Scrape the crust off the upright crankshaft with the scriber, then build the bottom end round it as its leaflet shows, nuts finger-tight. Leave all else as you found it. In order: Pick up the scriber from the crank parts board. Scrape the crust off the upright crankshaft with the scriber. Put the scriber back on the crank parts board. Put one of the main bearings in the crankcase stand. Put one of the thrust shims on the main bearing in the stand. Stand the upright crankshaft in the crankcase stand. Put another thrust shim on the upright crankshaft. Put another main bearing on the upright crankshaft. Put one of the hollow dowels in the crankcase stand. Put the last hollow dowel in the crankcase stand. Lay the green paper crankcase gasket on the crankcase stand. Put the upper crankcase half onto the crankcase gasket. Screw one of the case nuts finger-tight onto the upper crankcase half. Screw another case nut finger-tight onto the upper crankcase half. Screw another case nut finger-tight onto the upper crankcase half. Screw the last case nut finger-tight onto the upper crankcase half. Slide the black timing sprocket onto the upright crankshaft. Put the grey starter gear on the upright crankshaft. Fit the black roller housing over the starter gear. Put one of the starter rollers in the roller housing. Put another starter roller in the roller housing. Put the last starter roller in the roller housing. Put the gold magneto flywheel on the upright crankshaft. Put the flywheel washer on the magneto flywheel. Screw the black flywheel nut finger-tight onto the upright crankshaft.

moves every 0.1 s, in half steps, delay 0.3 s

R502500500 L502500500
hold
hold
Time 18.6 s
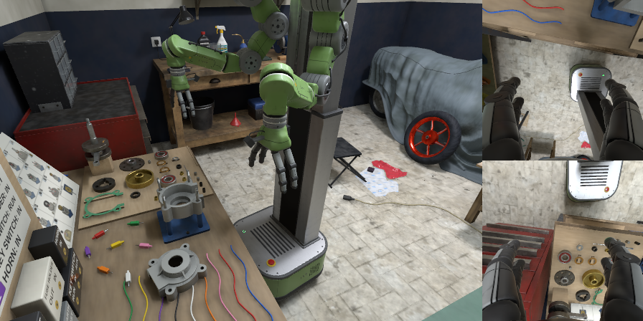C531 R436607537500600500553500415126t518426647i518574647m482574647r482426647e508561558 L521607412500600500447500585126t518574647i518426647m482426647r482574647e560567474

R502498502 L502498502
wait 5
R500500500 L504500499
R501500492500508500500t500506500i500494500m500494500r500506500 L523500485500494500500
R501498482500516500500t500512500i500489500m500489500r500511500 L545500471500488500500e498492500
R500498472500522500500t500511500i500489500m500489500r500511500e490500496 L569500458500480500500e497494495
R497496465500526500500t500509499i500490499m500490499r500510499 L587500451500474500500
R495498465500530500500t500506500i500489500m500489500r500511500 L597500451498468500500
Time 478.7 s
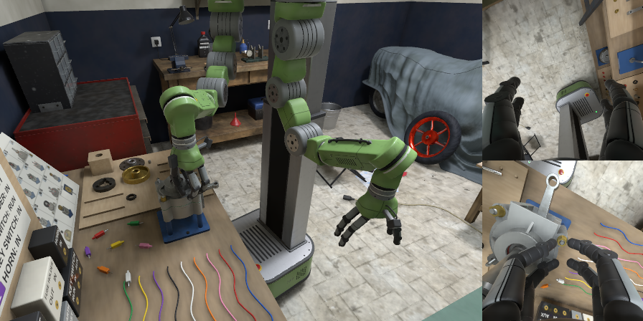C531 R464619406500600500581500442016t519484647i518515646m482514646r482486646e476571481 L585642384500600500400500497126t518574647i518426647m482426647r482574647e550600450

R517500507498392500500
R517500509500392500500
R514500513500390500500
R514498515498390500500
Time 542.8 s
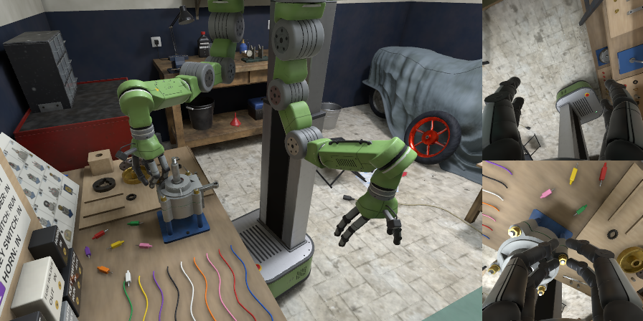C531 R433618420500600500415500553007t519489647i518512647m482513646r482487646e463561492 L585642384500600500400500497126t518574647i518426647m482426647r482574647e551603449

R500498502500504500500t500498500i500503501m500498500r500502500
R497500504498518500500t500498501m500497500
R494500509498556500500r500503500
R491500515500590500500m500495500r500504500
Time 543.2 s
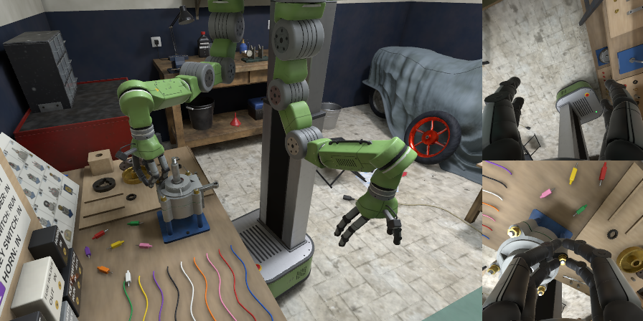C531 R433618420500600500415500553000t519492646i518507646m482512647r482488646e463561492 L585642384500600500400500497126t518574647i518426647m482426647r482574647e551603449

R491500517502606500500m500494499r500505500
R492502519500610500500m500494498r500506499
R496502520500610500500m500493498r500507498
R500502520500608500500m500493497
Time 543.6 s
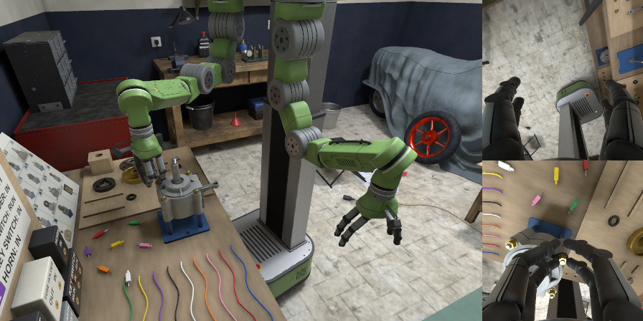C531 R432618421500600500440501580004t519490647i518509646m482513648r482487648e462563493 L585642384500600500400500497126t518574647i518426647m482426647r482574647e551603449

R502500521502610500500m500493497r500508497
R505500519502610500500m500492497r500509497
R509502518502610500500m500492497r500510496
R511500516500608500500
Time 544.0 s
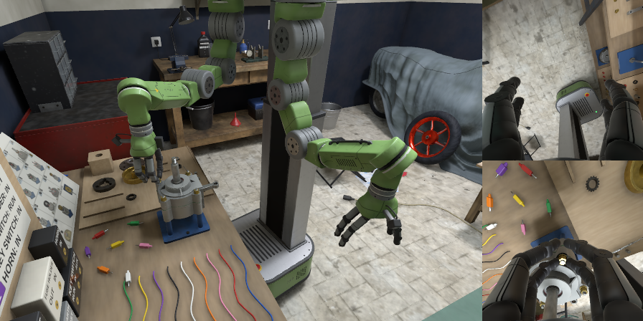C531 R431618425500600499513501599004t519490647i518510646m482512648r482487648e462568495 L585642384500600500400500497126t518574647i518426647m482426647r482574647e551603449

R514500513500608500500m500491497r500511496
R514500511502606500500m500491496r500511495
R517500507502608498500m500490496r500512495
R518500503500608498500r500512495
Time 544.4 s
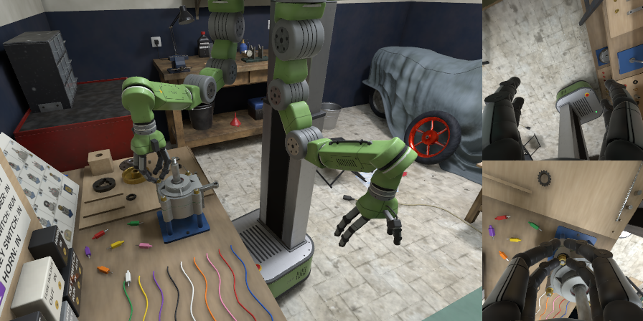C531 R433618428500600499579500561004t519490647i518510646m482512648r482487648e463573497 L585642384500600500400500497126t518574647i518426647m482426647r482574647e551603449

R518500501500608500500m500489496r500512495
R514500501500594500500m500489495r500512495
R508500499500556500500m500492496r500509496
hold
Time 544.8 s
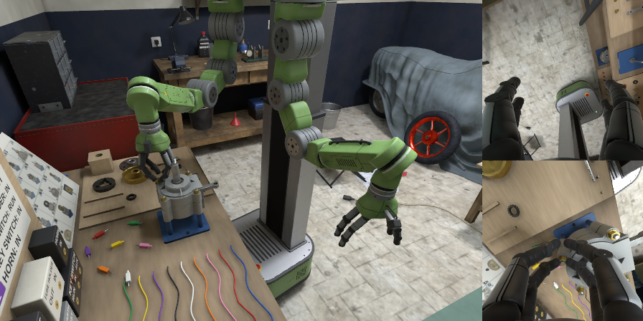C531 R436618428500600500599500488004t519490647i518510646m482512648r482488647e465577497 L585642384500600500400500497126t518574647i518426647m482426647r482574647e551603449

Rm500491496
hold
Rt500496500i500504501m500494497r500505497
Rt500494500i500506501m500497497r500502497
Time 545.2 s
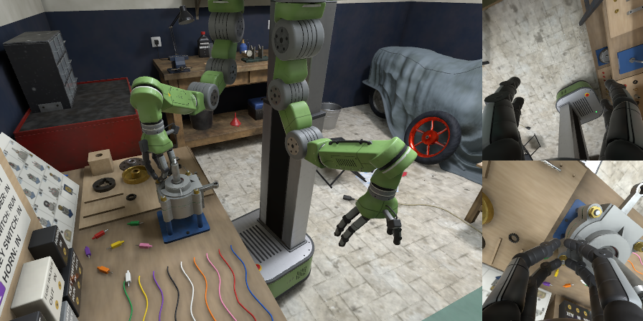C531 R438618428500600499584500446004t519490647i518510646m482511647r482490646e465579497 L585642384500600500400500497126t518574647i518426647m482426647r482574647e551603449

Ri500506500m500497496r500501497
Rm500497497r500501498
Rm500501500r500498500
Rm500504502r500496502
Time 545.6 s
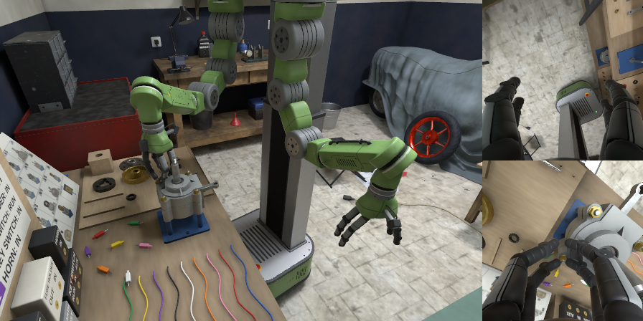C531 R438618428500600500584500446010t519487647i518513647m482513646r482488646e465579497 L585642384500600500400500497126t518574647i518426647m482426647r482574647e551603449

R499498504500488500500m500505503r500495502
R493498507500448500500m500504502r500496502
R486500508500410500500r500498501
R484502507500394500500
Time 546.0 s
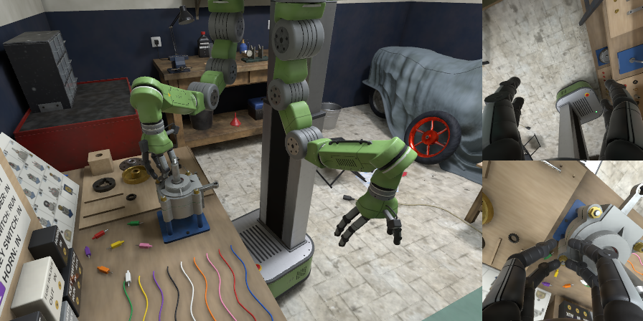C531 R438619428500600500584500446016t519484647i518516646m482512644r482488645e465579497 L585642384500600500400500497126t518574647i518426647m482426647r482574647e551603449

R485502503500390500500
R486500501500390500500
R484496497500390502500
R487498494498392502500
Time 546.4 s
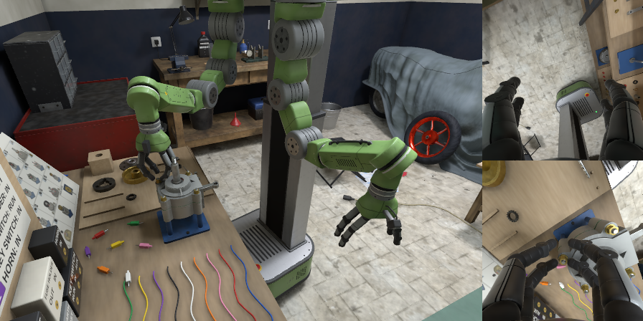C531 R435618428500600500600500496016t519484647i518516646m482515646r482484646e464577497 L585642384500600500400500497126t518574647i518426647m482426647r482574647e551603449

R490498490498392500500
R492498488500392500500
R494496487500390502500
R499498486498390500500
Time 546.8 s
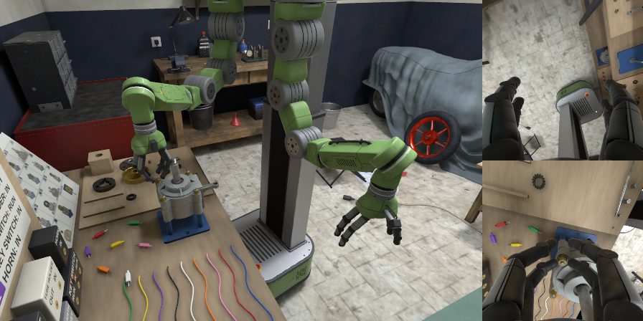C531 R432619427500600500573500569017t519484647i518516646m482516646r482484646e463573497 L585642384500600500400500497126t518574647i518426647m482426647r482574647e551603449

R501496486498392500500
R504498487498392500500
R508498487498392500500
R510498490498392500500
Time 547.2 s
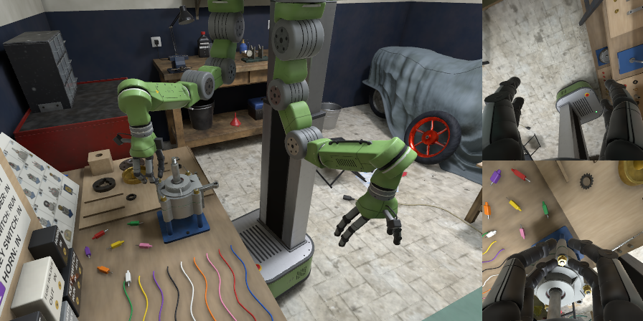C531 R431619424500600500503500600017t519484647i518516646m482516646r482484646e462568494 L585642384500600500400500497126t518574647i518426647m482426647r482574647e551603449

R511498494498404500500
R507498497498442502500
hold
R501500504500498500500
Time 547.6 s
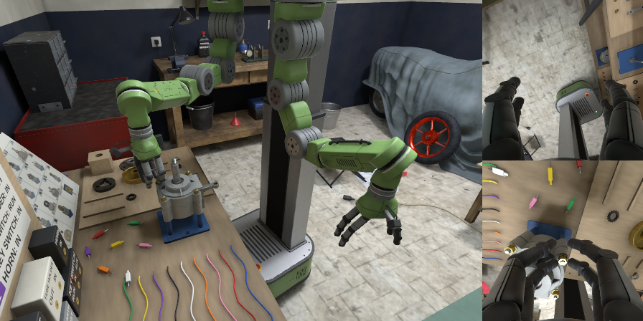C531 R432619421501600500432500573017t519484647i518516646m482516646r482484646e462563492 L585642384500600500400500497126t518574647i518426647m482426647r482574647e551603449

hold
hold
hold
Rt500504500i500496500m500497500r500503500
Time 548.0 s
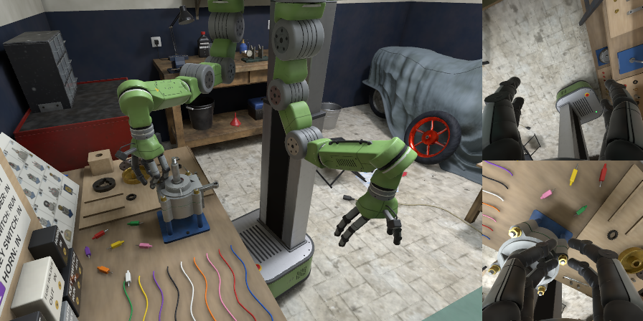C531 R433618420500600500415500553017t519484647i518516646m482516646r482484646e463562492 L585642384500600500400500497126t518574647i518426647m482426647r482574647e551603449

Rt500506500i500495500m500496500r500504500
Rm500495500r500504500
Rt500501500i500498500m500498500r500502500
Rt500506497i500491497m500491497r500509497
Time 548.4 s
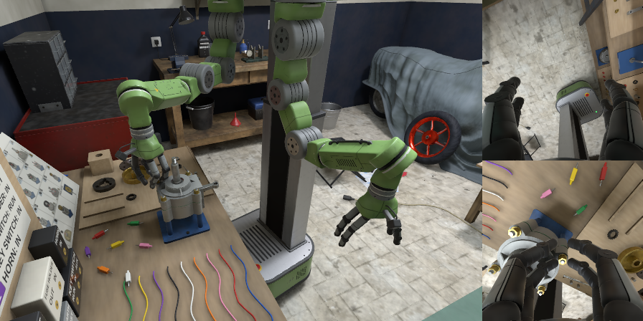C531 R433618420501600500415501553013t519486647i518515647m482514646r482486646e462562492 L585642384500600500400500497126t518574647i518426647m482426647r482574647e551603449

Rt500512495i500484493m500484493r500516493
Rt500513495i500483492m500482492r500518492
R502498502500504500500t500508497i500489495m500485493r500515493
R499502506500520500500t500496502i500504502m500501502r500499502
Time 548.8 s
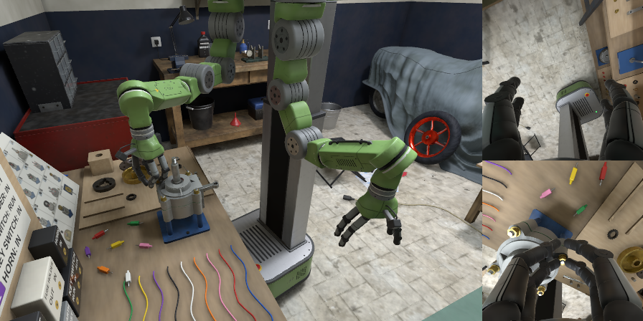C531 R433619420500600500415500553000t519493645i518507645m482510646r482489646e462562492 L585642384500600500400500497126t518574647i518426647m482426647r482574647e551603449

R494504509500556500500m500502502
R491504515500590500500
R493506517500606500500i500501501m500503502
R494506519500610500500t500499500
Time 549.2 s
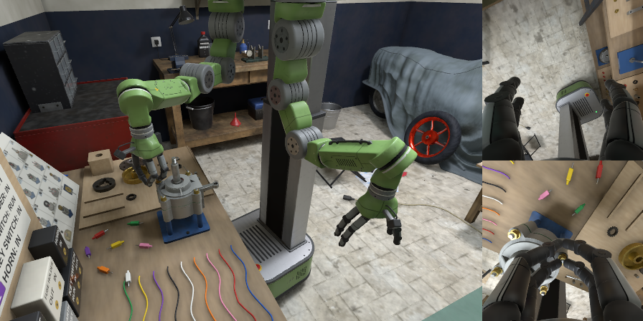C531 R433618420500600500421500562000t519493646i518508645m482508646r482491646e462562492 L585642384500600500400500497126t518574647i518426647m482426647r482574647e551603449

R496506522500610500500
R500506522502610500500
R504508521502610500500
R507508520502610500500
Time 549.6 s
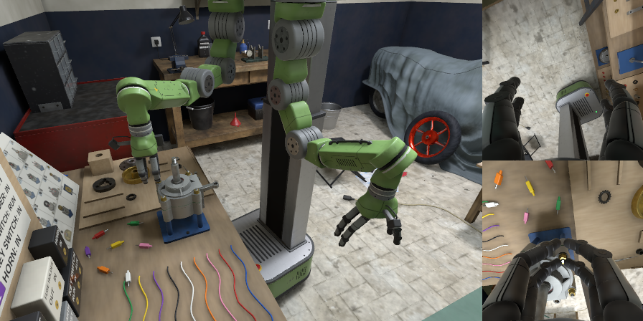C531 R431618423500600499483501599003t519491647i518510647m482509647r482490647e462566493 L585642384500600500400500497126t518574647i518426647m482426647r482574647e551603449

R509506518502610500500
R511506518502610498500
R514506515500610498500m500498499
R514506513502610500500
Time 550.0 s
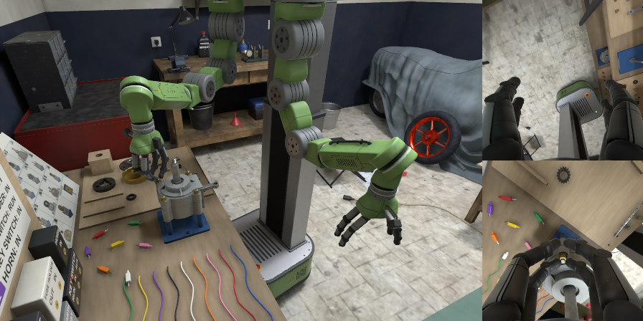C531 R432618426500600499558501582004t519490647i518509647m482512648r482490647e463571496 L585642384500600500400500497126t518574647i518426647m482426647r482574647e551603449

R517506509502610500500m500497499r500501500
R517506505502608498500
R518506501502608498500m500496499
R514504499502596498500
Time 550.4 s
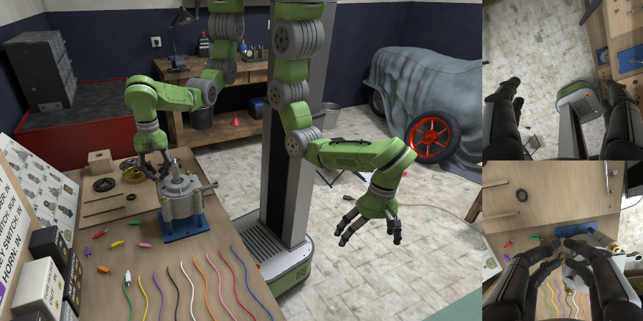C531 R435618428500600499598501517003t519490647i518509647m482512648r482489647e464576497 L585642384500600500400500497126t518574647i518426647m482426647r482574647e551603449

R508502499502558500500m500495498r500503499
R504504503500522500500r500504499
Rm500494498
Rr500505498
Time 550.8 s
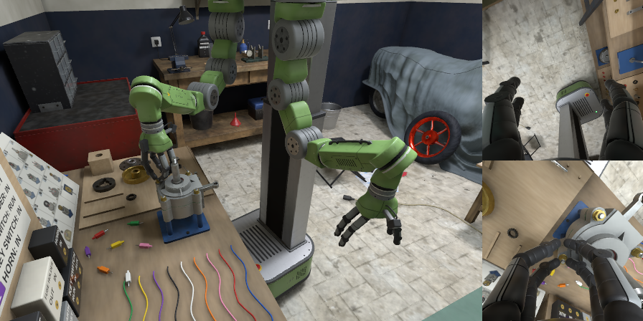C531 R438618428500600499586500450003t519490647i518509647m482512648r482488648e465579496 L585642384500600500400500497126t518574647i518426647m482426647r482574647e551603449

Rt500496500i500504500m500498498r500501498
Rt500494500i500507500m500501498r500498498
Ri500506500m500502498r500497499
Rt500497500m500502499
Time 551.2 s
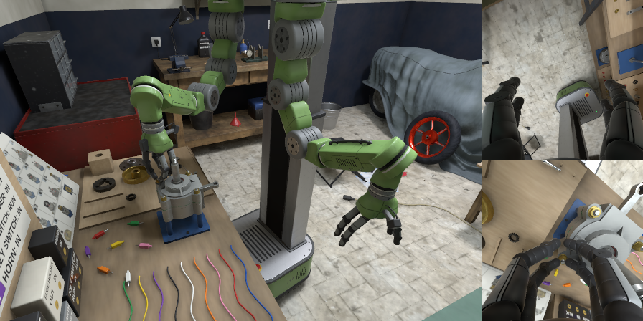C531 R438618428500600499584500446004t519490647i518510647m482512647r482488647e465580496 L585642384500600500400500497126t518574647i518426647m482426647r482574647e551603449

Rm500503501r500498501
hold
R499500504500488500500
R493500507502448500500
R488500508502410500500
